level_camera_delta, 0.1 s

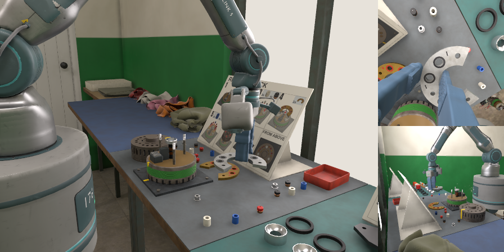R 140 290 734, -3 100 -7, -39 -7 -92, 36. Camera 399, 0 27 96, 100 0 0

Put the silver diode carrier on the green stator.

R492480506500515500491
